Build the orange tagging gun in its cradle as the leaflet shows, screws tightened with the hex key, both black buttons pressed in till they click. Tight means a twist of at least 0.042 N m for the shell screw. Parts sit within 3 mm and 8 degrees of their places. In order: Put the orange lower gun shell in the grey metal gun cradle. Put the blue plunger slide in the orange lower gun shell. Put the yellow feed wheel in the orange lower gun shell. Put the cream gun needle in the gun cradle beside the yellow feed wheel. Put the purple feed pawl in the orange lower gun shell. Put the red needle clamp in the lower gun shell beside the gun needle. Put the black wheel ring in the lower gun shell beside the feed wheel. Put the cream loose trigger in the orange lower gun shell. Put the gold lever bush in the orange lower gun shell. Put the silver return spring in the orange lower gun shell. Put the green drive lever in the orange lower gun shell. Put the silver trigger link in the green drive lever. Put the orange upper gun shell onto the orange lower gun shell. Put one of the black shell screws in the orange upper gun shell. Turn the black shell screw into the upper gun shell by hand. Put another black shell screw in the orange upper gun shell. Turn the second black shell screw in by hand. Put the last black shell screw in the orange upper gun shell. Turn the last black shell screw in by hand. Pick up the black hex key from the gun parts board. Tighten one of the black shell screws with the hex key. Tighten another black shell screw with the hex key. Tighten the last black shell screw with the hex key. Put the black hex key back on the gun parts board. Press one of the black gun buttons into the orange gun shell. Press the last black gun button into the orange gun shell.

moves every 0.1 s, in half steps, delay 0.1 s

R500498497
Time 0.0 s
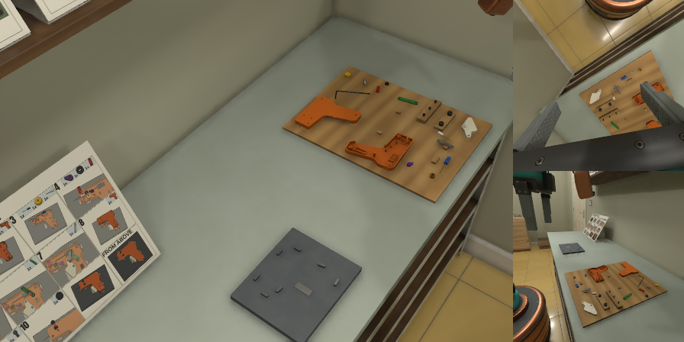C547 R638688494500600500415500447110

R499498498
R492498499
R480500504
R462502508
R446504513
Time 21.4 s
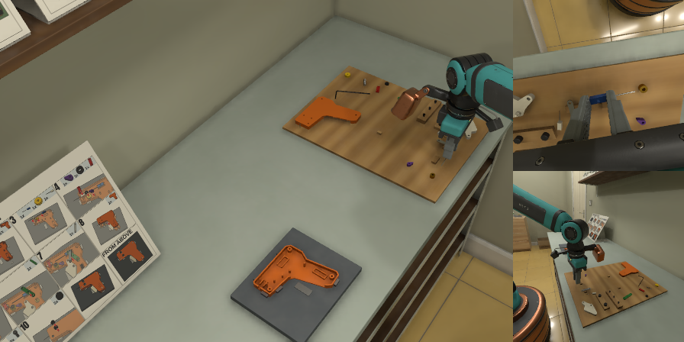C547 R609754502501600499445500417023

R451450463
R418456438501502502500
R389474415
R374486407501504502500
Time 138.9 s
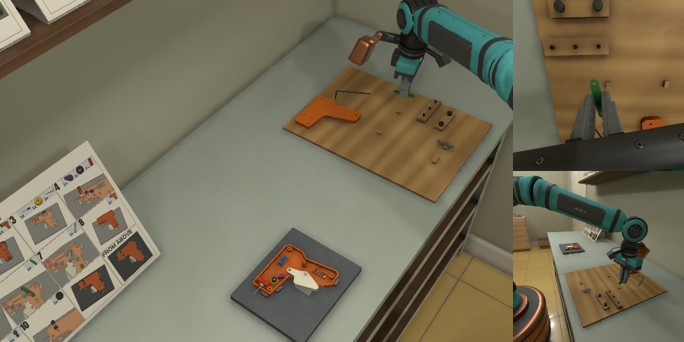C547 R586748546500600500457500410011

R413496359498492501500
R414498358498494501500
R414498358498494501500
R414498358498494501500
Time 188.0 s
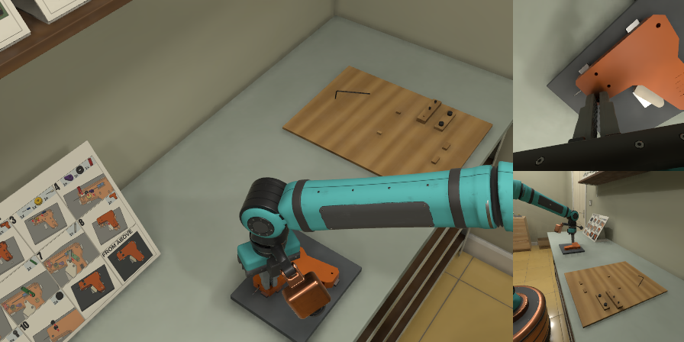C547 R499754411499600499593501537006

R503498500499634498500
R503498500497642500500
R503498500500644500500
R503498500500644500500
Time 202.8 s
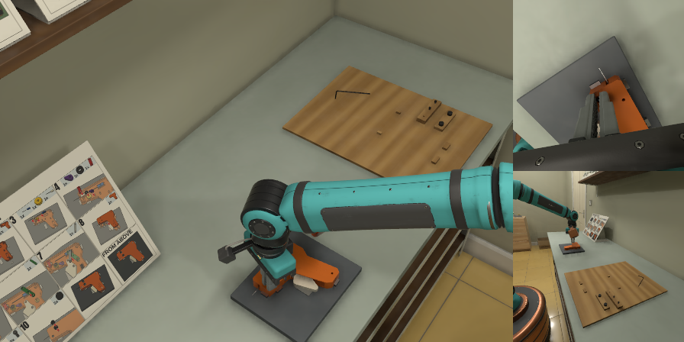C547 R499754410499600499474501596006

R501498502499584498500
hold
hold
R501498502501502502500
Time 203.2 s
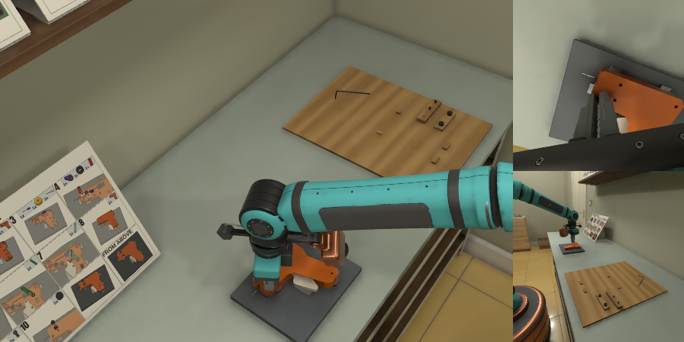C547 R499754410499600499510502599006

hold
hold
R500498500500500500514
R500498500500498500507
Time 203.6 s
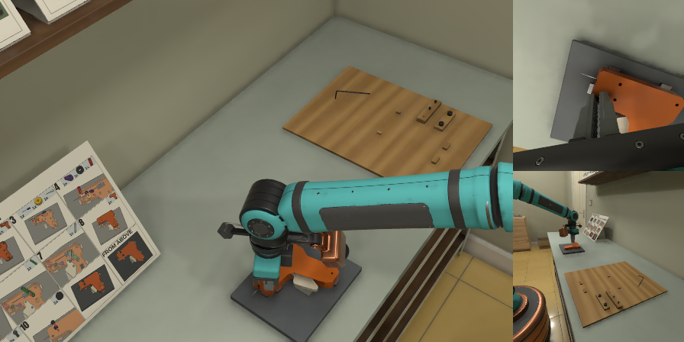C547 R499754410499600499511501599007

hold
R504490499
R506478501
R516458516501490502500
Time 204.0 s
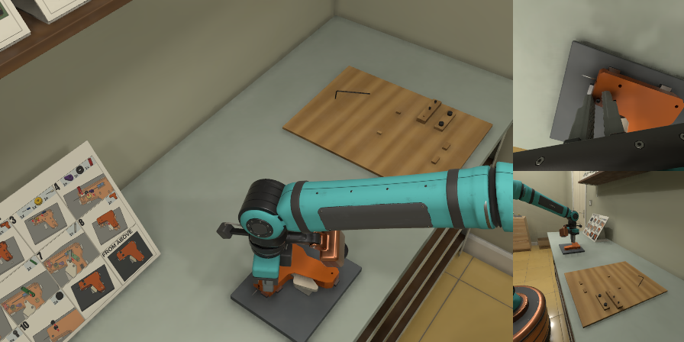C547 R499754411499600499510501599013

R529442535501476502500
R556444568500458500506
R579460596500444500500
R595480619500436500500
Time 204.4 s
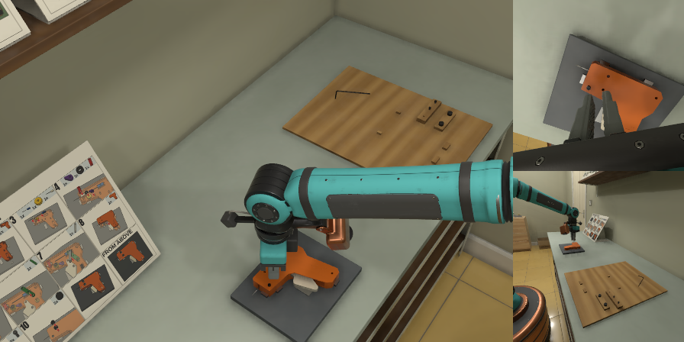C547 R504746417499600499496501600019

R604492627500434500497
R606498628502434499500
R606498628503434500500
R605498631503432500500
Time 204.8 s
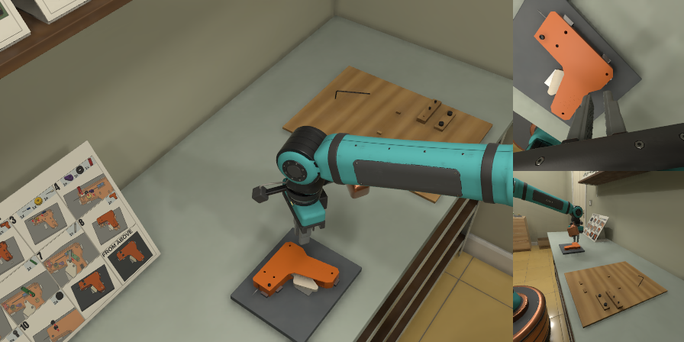C547 R522744440500600498455502589016

R605498631503432500500
R605500631503432500500
R605500631504434499500
R607498630504434499500
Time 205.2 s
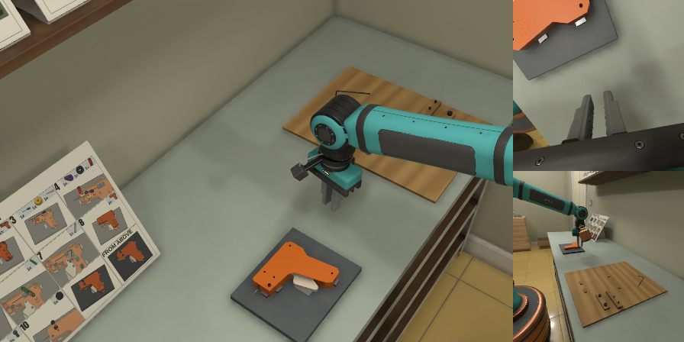C547 R537744459499600498427501569016

R605498631503434497500
R605498631502432499500
R605498631502432499500
R605500631503432500500
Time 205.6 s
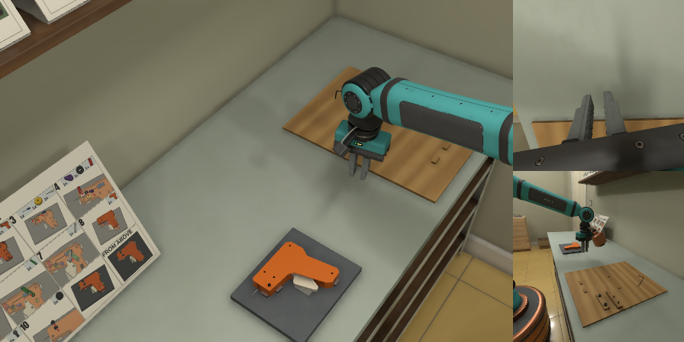C547 R554744481500600498407501536016

R604500629503432500500
R604500629503432500500
R604500629502432499500
R605498631502434499500
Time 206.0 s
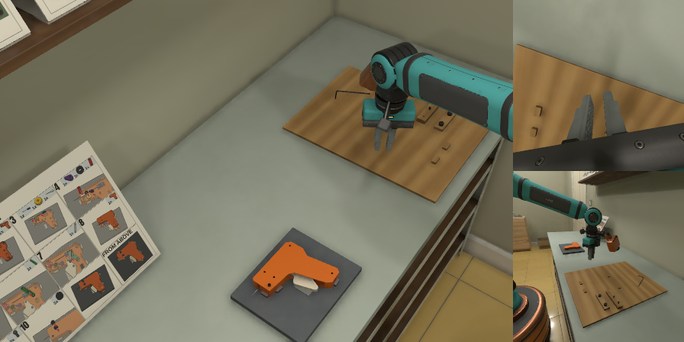C547 R571744502500600499400500498016

R605498631502434499500
R604500629503434500500
R604500629503432500500
R602504626503432500500
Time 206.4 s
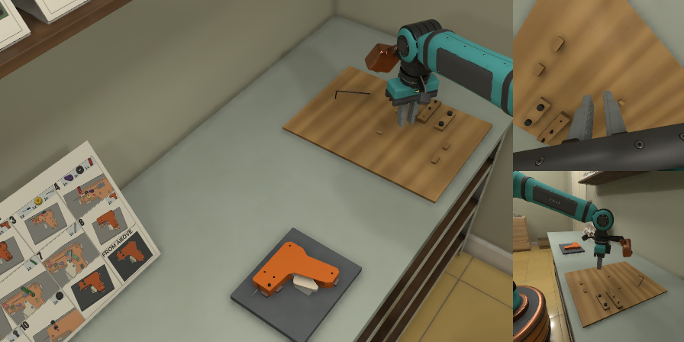C547 R590744526500600500410500457016

R599510623502434499500
R584526605500442500500
R565544581500450500500
R539552548500464500500
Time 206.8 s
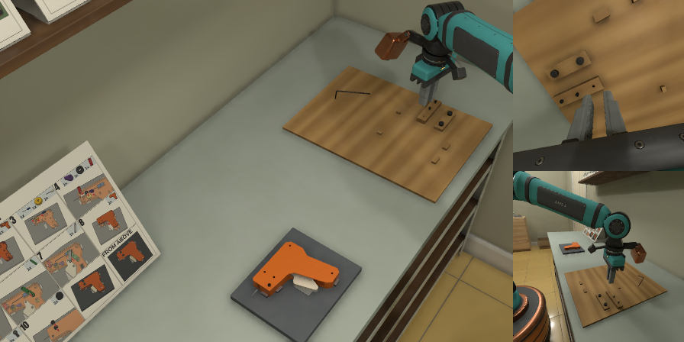C547 R605748544499600499430499428016

R521550522502476499500
R507532505
R500516500
R499504498
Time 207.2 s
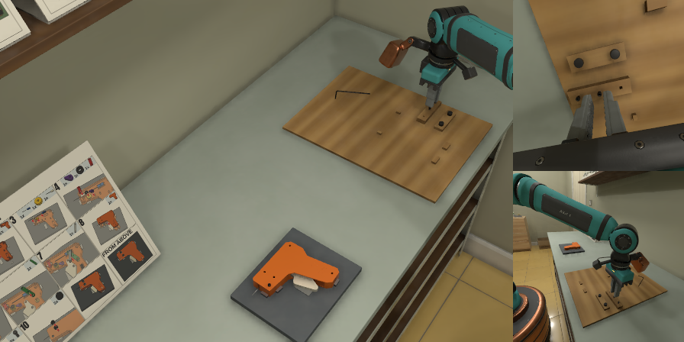C547 R607755547500600500438500421016

hold
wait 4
R497496497
R496496495
hold
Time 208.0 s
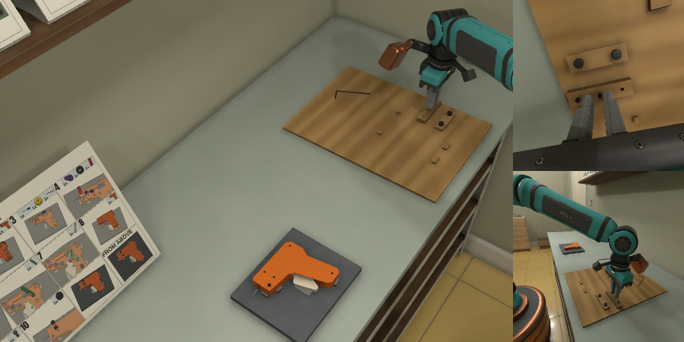C547 R607755548500600500438500421016

hold
hold
R500504497
R500512497
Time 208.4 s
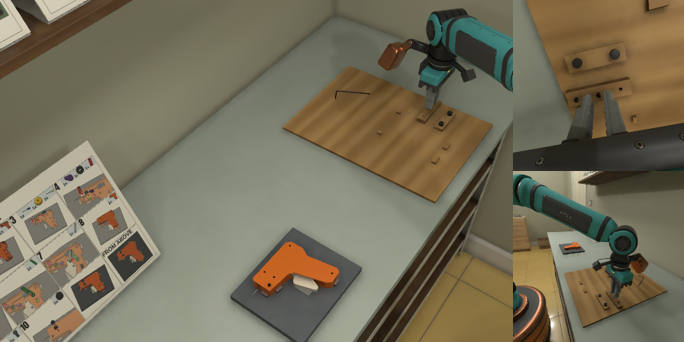C547 R607755547500600500438500421016

R500514497
R500512497
R500506497
R500504497
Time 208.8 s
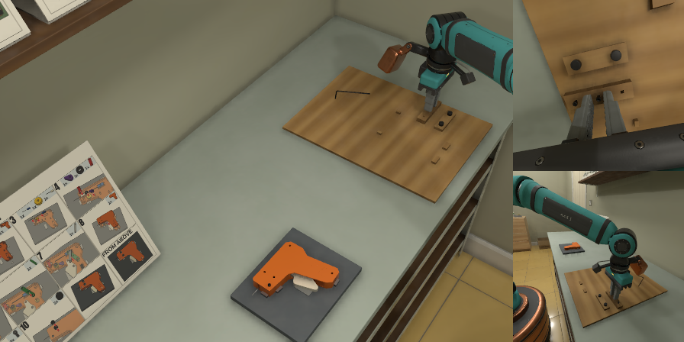C547 R607758547500600500438500421016

hold
hold
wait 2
R499496498500500500485
hold
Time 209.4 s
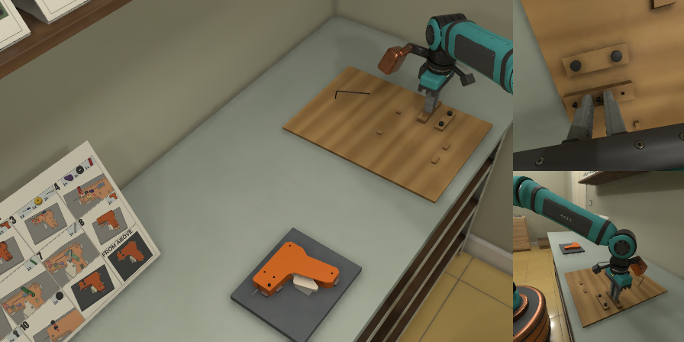C547 R607758547500600500438500421007

hold
hold
R499494496
R500490497
R500484497
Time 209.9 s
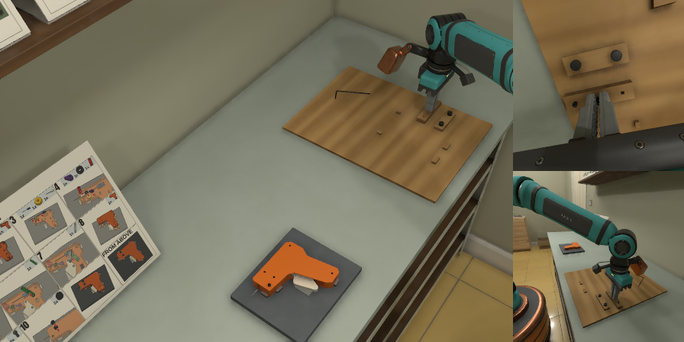C547 R607758547500600500438500421006

R499478498
R499474498
R499472498
R500476497
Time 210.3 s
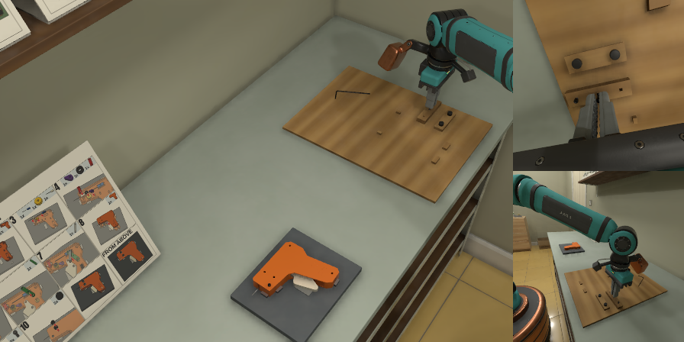C547 R607754547500600500438500421006

R500484497
hold
hold
hold
R496474495500486500500
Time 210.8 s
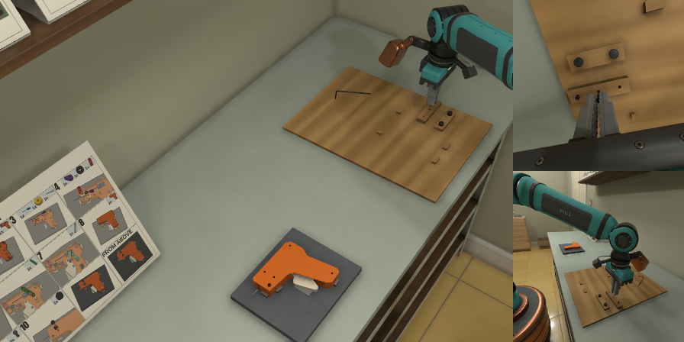C547 R607753547500600500438500421006

R490454488500472500500
R468438461500450500500
R441440429500434500500
R417456403500420500500
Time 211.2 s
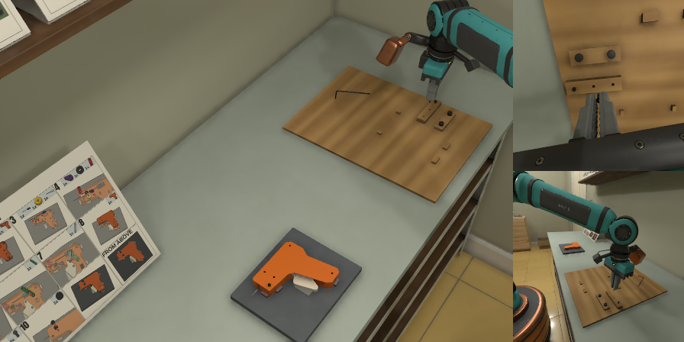C547 R603745543500600500458500409006

R404474387500414500500
R399488381500412500500
R398496379498412501500
R397498378498412501500
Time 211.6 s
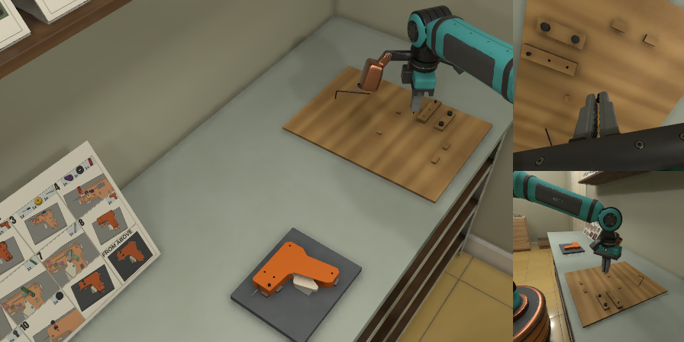C547 R587742524501600501507501400006

R397498378498412501500
R397498378498412501500
R398498379498412501500
R399498378498412501500
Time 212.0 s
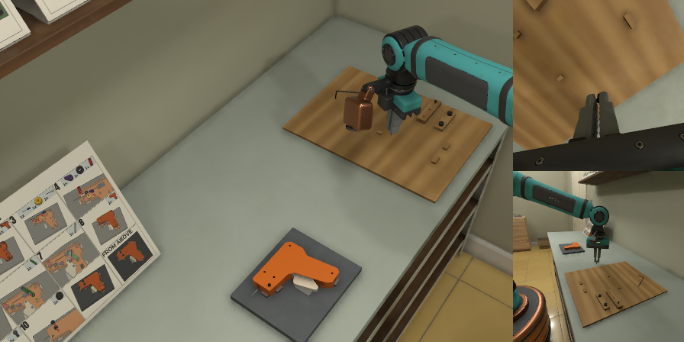C547 R570742505501600501554500416006

R398498379498412501500
R397498378498412501500
R397498378498412501500
R397500378497410500500
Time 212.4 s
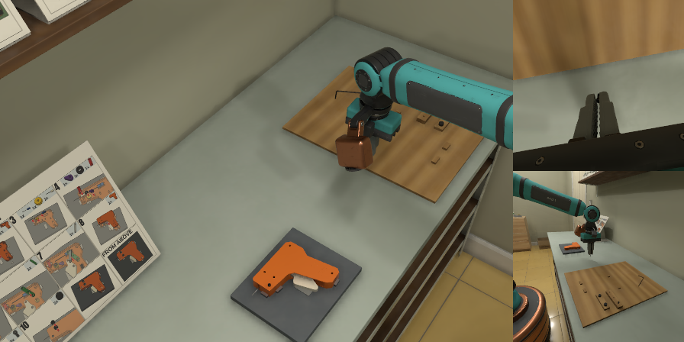C547 R553742485500600501588500453006

R398498379498410501500
R398500379498410501500
R398498379498412501500
R398498379498412501500
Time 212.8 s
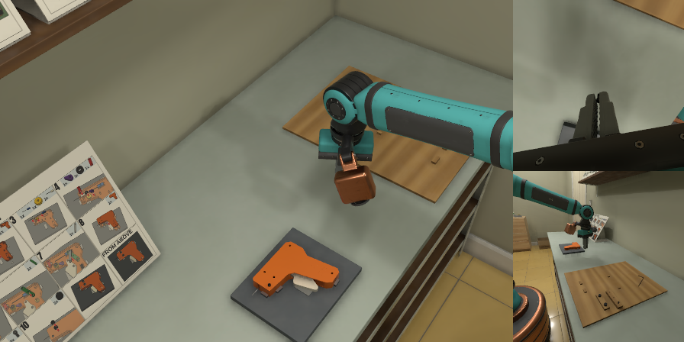C547 R536742465500600501600500502006

R398498379497412500500
R400500382498412501500
R403504386498416501500
R416512398498426501500
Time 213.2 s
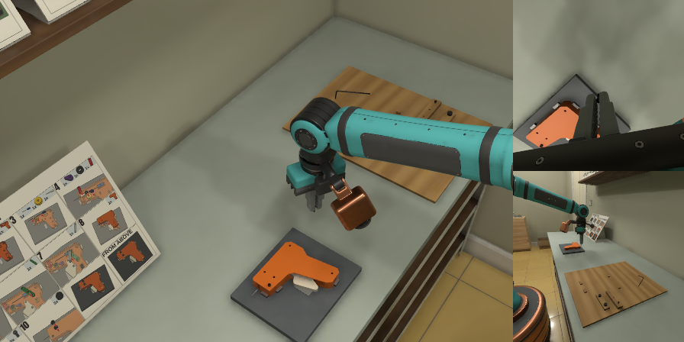C547 R520742446500600501587500550006

R431522417498438501500
R454530444498454501500
R475534469498470501500
R491526486
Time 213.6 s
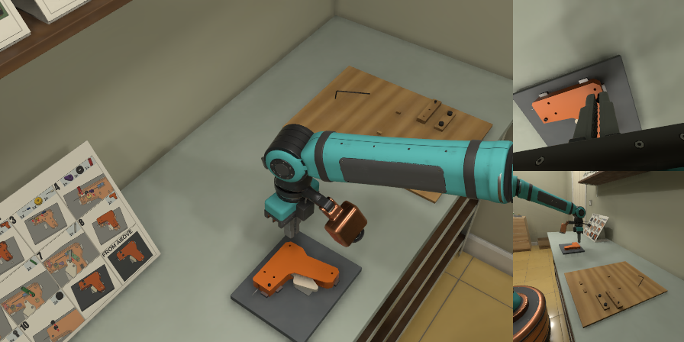C547 R510747435500600500567500574006

R499514496500494500500
hold
hold
hold
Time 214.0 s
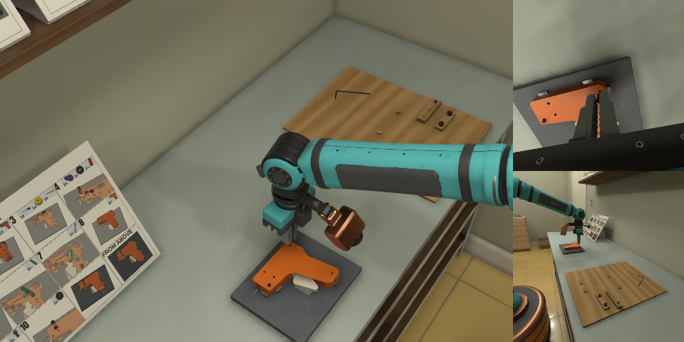C547 R510749435500600500565500576006

hold
R503496500
R506496501
R507498502
hold
R503498500
hold
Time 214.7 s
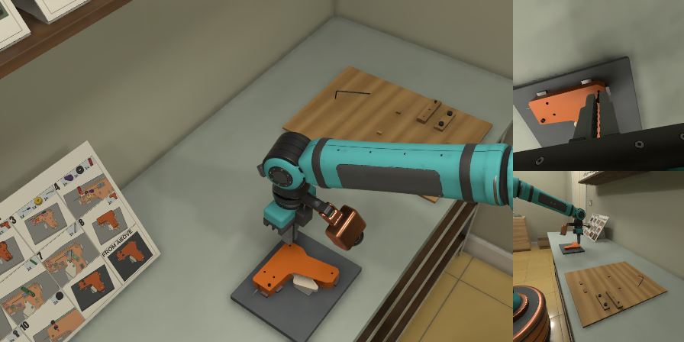C547 R510749435500600500565500576006

hold
R503502500
R503504500
R503508500
R502506499
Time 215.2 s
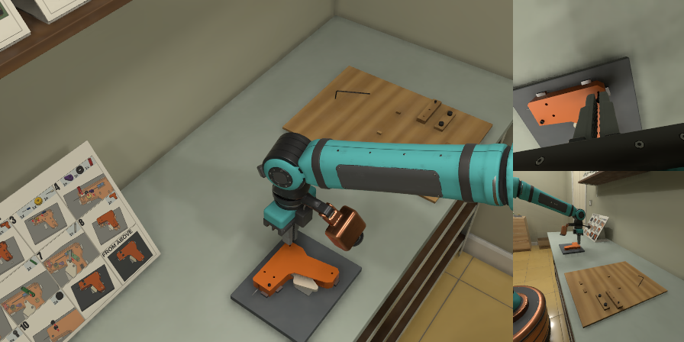C547 R510749435500600500565500576006

R502506499
R502506499
hold
R503502500
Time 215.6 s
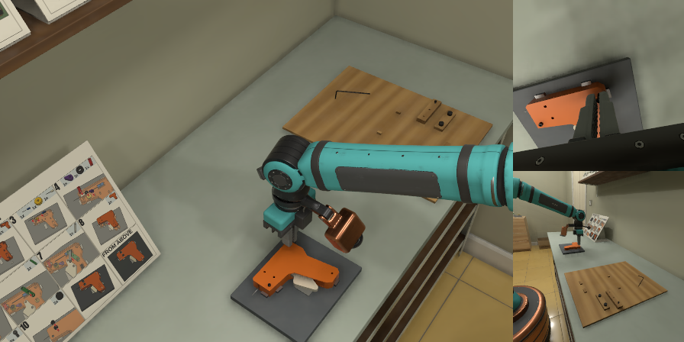C547 R510751435500600500565500576006

R503500500
hold
hold
hold
R502502499
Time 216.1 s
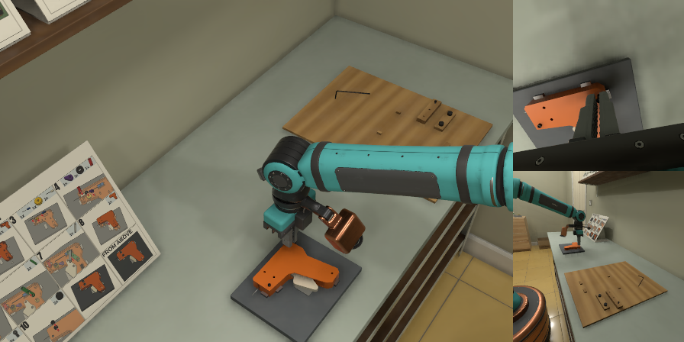C547 R510751435500600500565500576006

R502506499
R502510499
R503508500
R503508500
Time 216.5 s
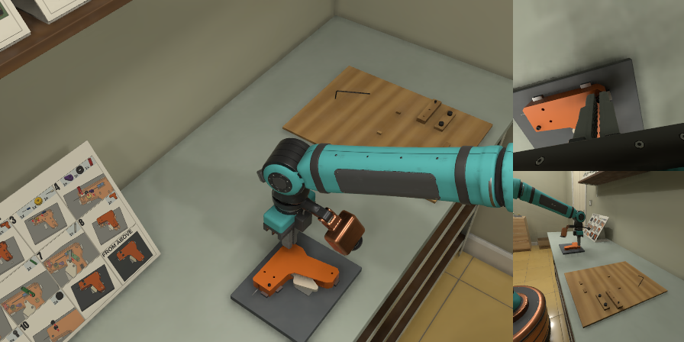C547 R510753435500600500565500576006

R504506499
hold
hold
hold
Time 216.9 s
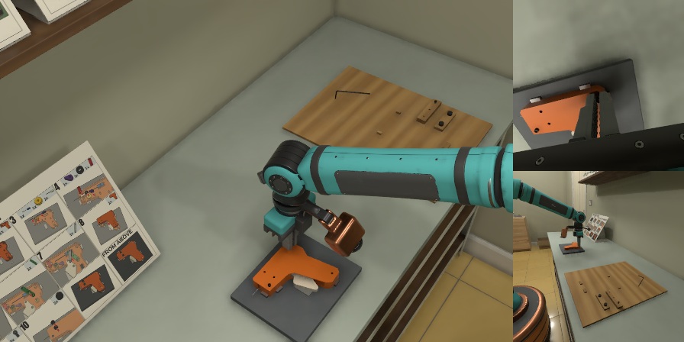C547 R510754435500600500566500576006

hold
R502500499500546500500
R502500499500592500500
R502500499500632500500
R502500499498644501500
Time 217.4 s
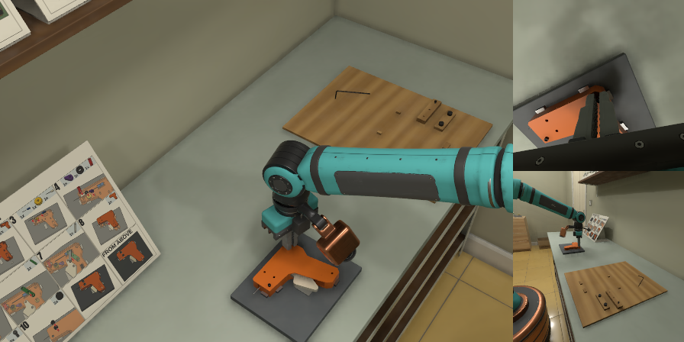C547 R510754435500600500594500535006

R503500500498646501500
R503500500498646501500
R503500500498646501500
R502500499501646502500
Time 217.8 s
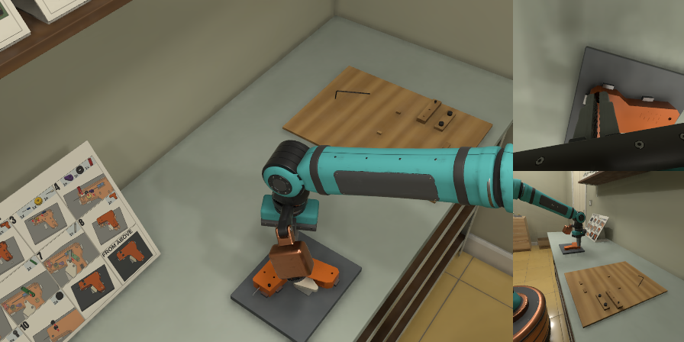C547 R510754435500600500593500464006

R502500499501646502500
R502500499501646502500
R502500499500646503500
R503500500500646503500
